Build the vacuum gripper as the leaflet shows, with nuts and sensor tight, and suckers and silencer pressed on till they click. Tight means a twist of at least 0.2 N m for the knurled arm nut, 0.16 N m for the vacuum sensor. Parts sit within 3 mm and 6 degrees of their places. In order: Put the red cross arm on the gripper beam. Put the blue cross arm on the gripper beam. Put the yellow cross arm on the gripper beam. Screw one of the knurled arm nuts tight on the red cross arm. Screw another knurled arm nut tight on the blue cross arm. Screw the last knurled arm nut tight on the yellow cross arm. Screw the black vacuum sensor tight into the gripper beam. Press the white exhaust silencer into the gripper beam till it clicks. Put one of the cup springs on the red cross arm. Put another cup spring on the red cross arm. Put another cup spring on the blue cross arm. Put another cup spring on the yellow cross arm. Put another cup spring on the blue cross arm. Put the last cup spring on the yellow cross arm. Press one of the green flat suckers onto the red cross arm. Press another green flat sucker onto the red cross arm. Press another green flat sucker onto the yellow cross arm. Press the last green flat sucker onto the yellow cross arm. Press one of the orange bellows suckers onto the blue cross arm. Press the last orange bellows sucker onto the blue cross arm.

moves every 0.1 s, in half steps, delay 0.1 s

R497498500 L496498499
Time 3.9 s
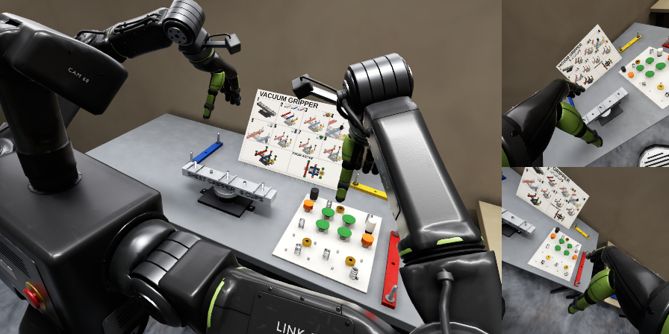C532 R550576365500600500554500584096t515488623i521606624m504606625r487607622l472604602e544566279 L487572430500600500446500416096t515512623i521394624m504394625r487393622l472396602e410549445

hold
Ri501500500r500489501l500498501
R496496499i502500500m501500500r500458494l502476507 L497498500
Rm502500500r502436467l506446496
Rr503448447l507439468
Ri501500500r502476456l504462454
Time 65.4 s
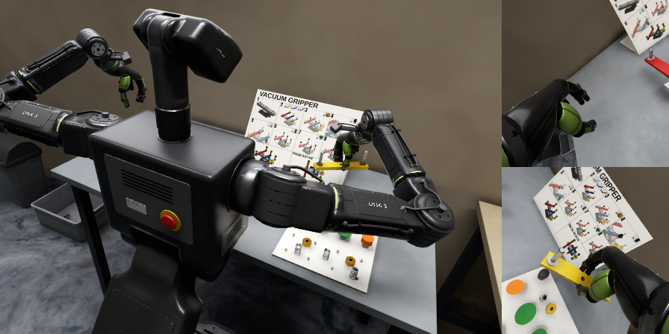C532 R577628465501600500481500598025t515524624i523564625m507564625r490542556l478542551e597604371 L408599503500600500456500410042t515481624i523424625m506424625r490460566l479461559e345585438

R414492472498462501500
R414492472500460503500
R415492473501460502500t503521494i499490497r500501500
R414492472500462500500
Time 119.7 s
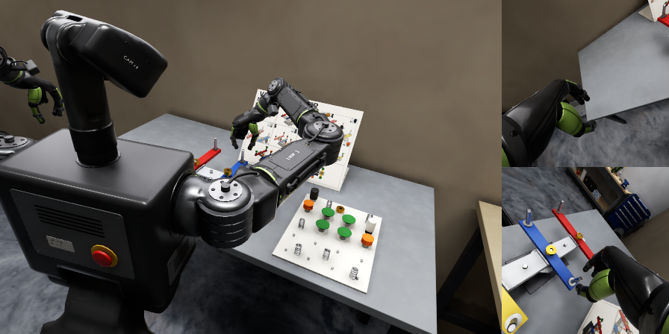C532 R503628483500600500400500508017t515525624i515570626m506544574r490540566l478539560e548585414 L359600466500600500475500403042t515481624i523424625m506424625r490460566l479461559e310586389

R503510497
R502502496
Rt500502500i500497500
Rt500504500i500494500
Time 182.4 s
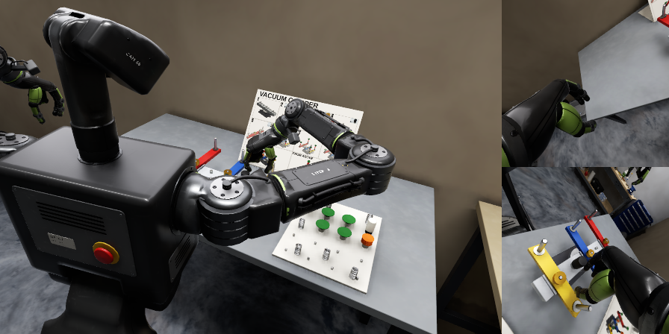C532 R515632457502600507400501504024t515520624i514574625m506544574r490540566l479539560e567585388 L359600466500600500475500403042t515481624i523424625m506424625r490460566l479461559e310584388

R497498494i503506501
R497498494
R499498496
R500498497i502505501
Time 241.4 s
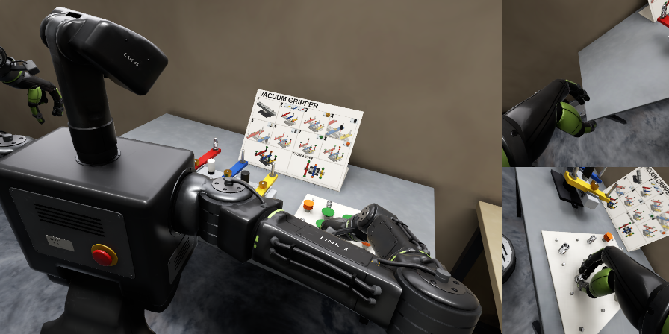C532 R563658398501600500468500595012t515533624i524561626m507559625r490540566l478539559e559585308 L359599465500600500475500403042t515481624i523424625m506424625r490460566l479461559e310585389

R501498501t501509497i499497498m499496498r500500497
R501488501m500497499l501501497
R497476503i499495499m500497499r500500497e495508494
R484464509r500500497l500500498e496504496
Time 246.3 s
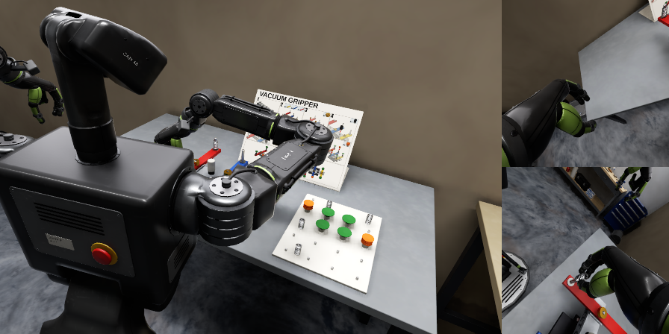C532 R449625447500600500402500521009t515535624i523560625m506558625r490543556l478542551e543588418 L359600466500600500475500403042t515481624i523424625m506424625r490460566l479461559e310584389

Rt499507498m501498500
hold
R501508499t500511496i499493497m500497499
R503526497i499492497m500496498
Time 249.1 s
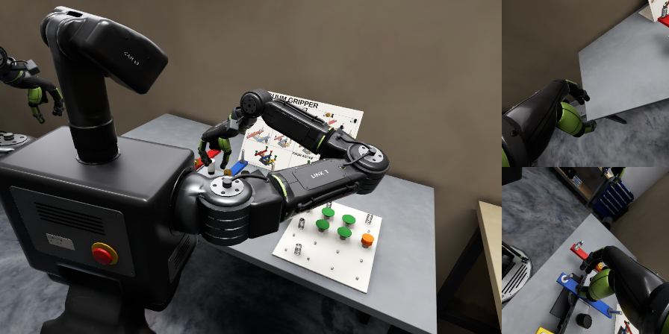C532 R488619440500600500408500540031t515524625i524569626m506570625r490540566l479539559e568588386 L359600466500600500475500403042t515481624i523424625m506424625r490460566l479461559e310585389

R609502477500516500500
R610510478500516500500
R607518481499516499500t500499500i500501500
R603528482499514499500
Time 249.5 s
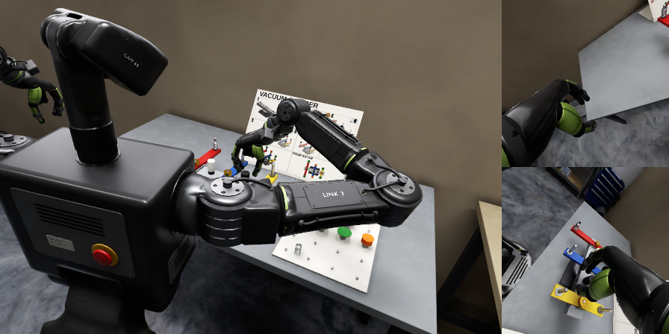C532 R512621435500600501414500551031t515524625i524570626m506570625r490540566l479539559e574590365 L359599465501600500475500403042t515481624i523424625m506424625r490460566l479461559e310585389

R597540482500514500500
R593552483500514500500
R589560484499512499500
R584568486499512499500
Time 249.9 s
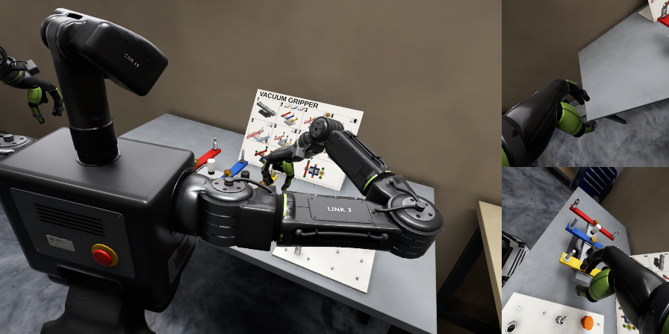C532 R532632432500600500419500559032t515523625i524570626m506570625r490540566l479539559e574591349 L359599465500600500475500403042t515481624i523424625m506424625r490460566l479461559e310585389

R579572485500512500500
R576572485501514499500
R563564486500510497500
R540548491
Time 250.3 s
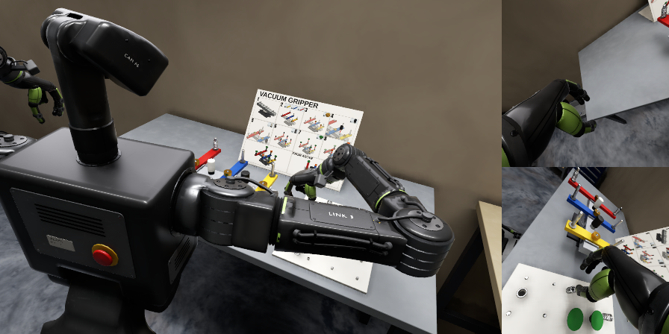C532 R548647428500600500425500566032t515523625i524570626m506570625r490540566l479539559e573591341 L359599465500600500475500403042t515481624i523424625m506424625r490460566l479461559e310585389

R519530497500502500500
R506512500
hold
hold
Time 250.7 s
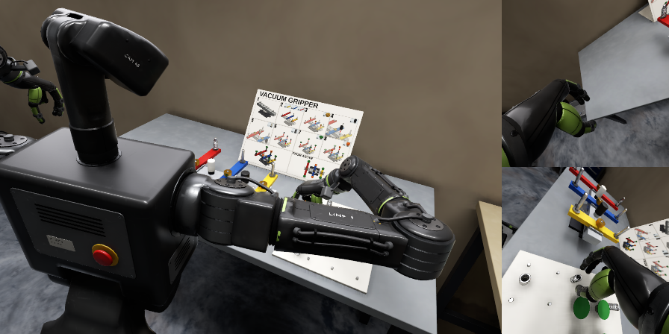C532 R550651428500600500425500567032t515523625i524570626m506570625r490540566l479539559e573591341 L359599465500600500475500403042t515481624i523424625m506424625r490460566l479461559e310585389

hold
hold
R497500503
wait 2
R499498501
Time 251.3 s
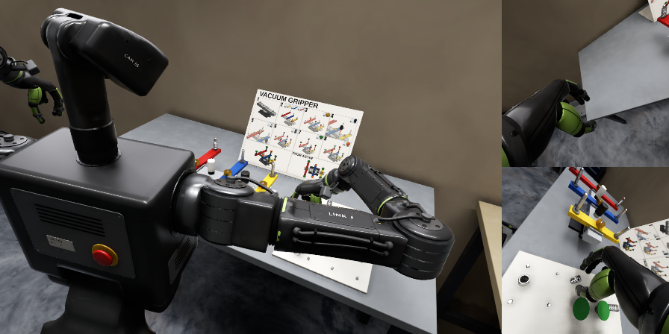C532 R550651428500600500425500567032t515523625i524570626m506570625r490540566l479539559e573591342 L359599465500600500475500403042t515481624i523424625m506424625r490460566l479461559e310585389

hold
R500500500
R500512500
R499526499
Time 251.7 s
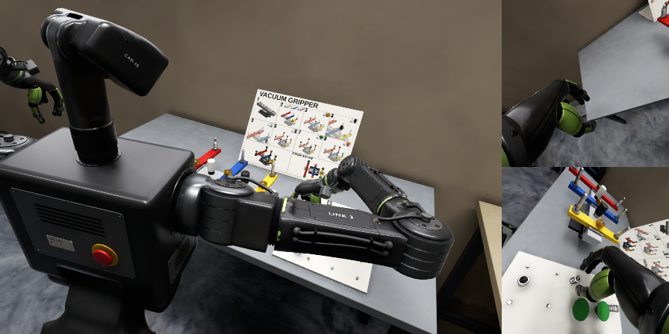C532 R550652429500600500425500567032t515523625i524570626m506570625r490540566l479539559e573592342 L359599465500600500475500403042t515481624i523424625m506424625r490460566l479461559e310585389

R497530500
R497528500
R499518499
R500508500
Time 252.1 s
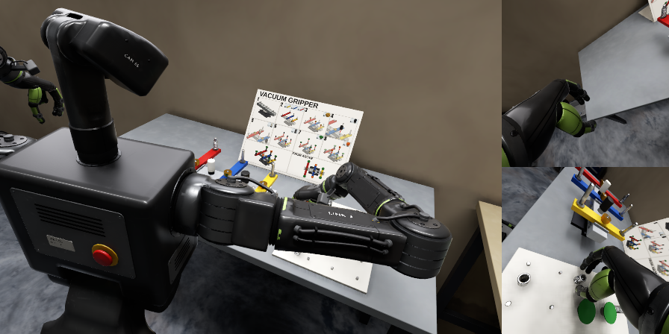C532 R549658428500600500425500566032t515523625i524570626m506570625r490540566l479539559e574593343 L359599465500600500475500403042t515481624i523424625m506424625r490460566l479461559e310585389

hold
hold
Rt500505500i500495500m500496500
Rt500506499i500498500m500498500
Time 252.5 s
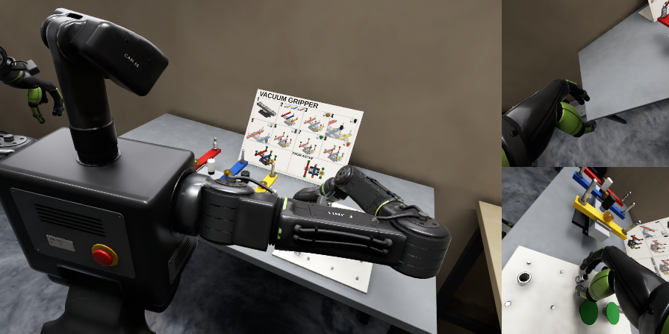C532 R549659429500600500425500567031t515524625i524569626m506569625r490540566l479539559e574593343 L359599465500600500475500403042t515481624i523424625m506424625r490460566l479461559e310585389

Rt500504500i500496500m500497500
Rt500504499
Rt500502500i500496500m500497500
Rt500504500i500494500m500495500
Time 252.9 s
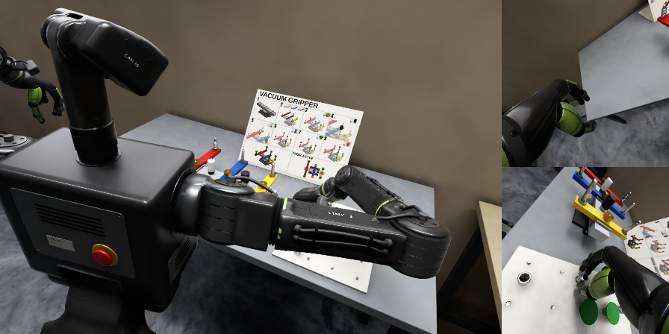C532 R549659428500600500425500567021t515529624i524565626m506566625r490540566l479539559e574593343 L359599465500600500475500403042t515481624i523424625m506424625r490460566l479461559e310585389

Ri500494500m500495500
Rt500504500i500495500m500495500
Rt499500500i500499500m500499500
Rt500505499i499497499m500498499r500500499
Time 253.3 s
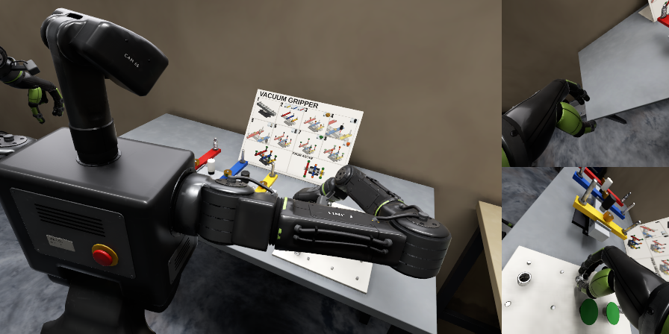C532 R549659428500600500425500567013t515532624i524560626m506561625r490540566l479539559e574593343 L359599465500600500475500403042t515481624i523424625m506424625r490460566l479461559e310585389

Rt501509497i499495498m500496498r500500497l501500498
Rt501510497
R500498500i499495498m500495498r500500497l501500497
R500490500r500500497l501500497
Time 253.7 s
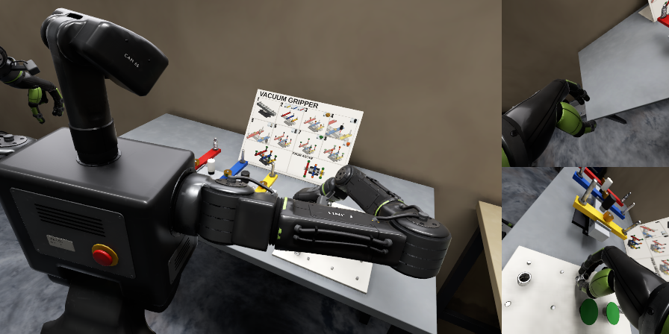C532 R549659428500600500425500567010t515535624i524558625m506561625r490540563l479539557e574593343 L359599465500600500475500403042t515481624i523424625m506424625r490460566l479461559e310585389

R499478501i499496499
R493460507r500500497l500500498
R485446516r500501497l500500498
R472436531
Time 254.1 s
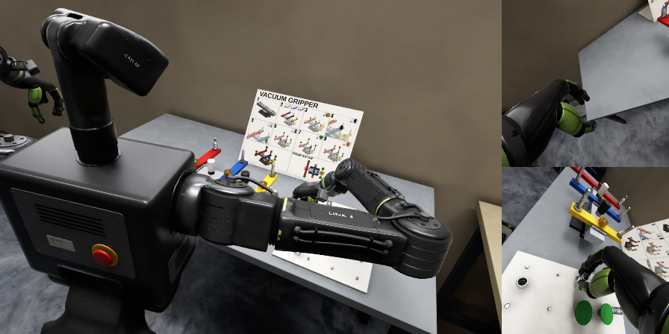C532 R548651430500600500425500567010t515534624i523558625m507560625r490540560l479539554e574592343 L359599465500600500475500403042t515481624i523424625m506424625r490460566l479461559e310585389

R459430548r500501497l500501498e506500546
R452428557e507494564
R450428561e501498572
R447428561r500501499l500501499e499500574
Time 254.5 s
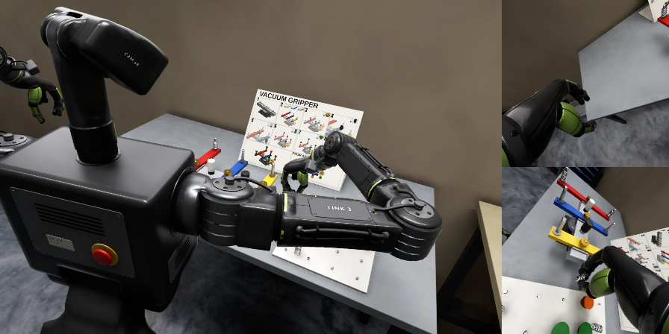C532 R538636442500600500425500566010t515534624i523558625m507560625r490541557l479540552e574592356 L359600465500600500475500403042t515481624i523424625m506424625r490460566l479461559e310585389

R446430560e495490580
R445436561
R445444564r499501499l500501499
R440450568
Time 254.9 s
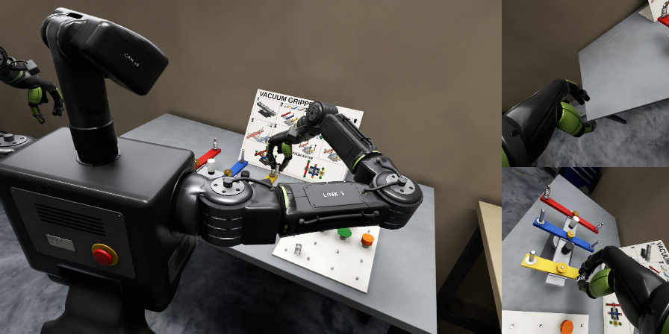C532 R526622455500600500425500566010t515534624i523558625m507560625r490542556l478541551e572589374 L359599465500600500475500403042t515481624i523424625m506424625r490460566l479461559e310585389

R437456571
R436468575
R434478576
R439486569e457482574
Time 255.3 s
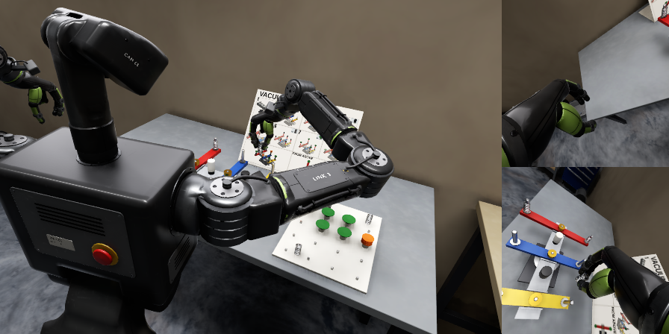C532 R512615472500600500425500566010t515534624i523558625m507560625r490542556l478542551e564587394 L359600466500600500475500403042t515481624i523424625m506424625r490460566l479461559e310585389

R448492558
R461500543
R475508529
R488518514
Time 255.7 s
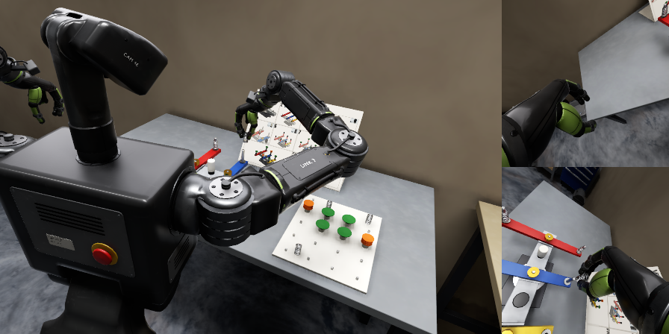C532 R503615483500600500425500567010t515534624i523558625m507560625r490542556l478542551e557585404 L359600466500600500475500403042t515481624i523424625m506424625r490460566l479461559e310585389

R497524503
R501518499
hold
hold
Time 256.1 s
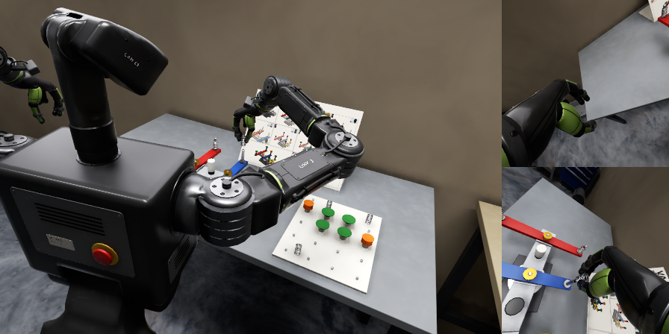C532 R502619483500600500425500567010t515534624i523558625m507560625r490542556l478542551e557587405 L359600466500600500475500403042t515481624i523424625m506424625r490460566l479461559e310585389

hold
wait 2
R503498494
hold
R503498494
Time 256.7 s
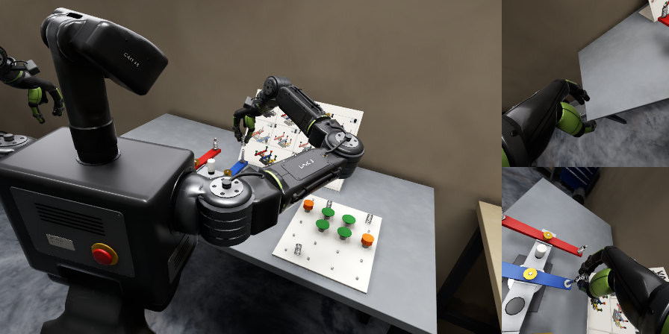C532 R502619483500600500425500567010t515534624i523558625m507560625r490542556l478542551e557587404 L359600466500600500475500403042t515481624i523424625m506424625r490460566l479461559e310585389

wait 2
R501498499
R501500499
R500504497
R500508497t500507498i500496499r500501500
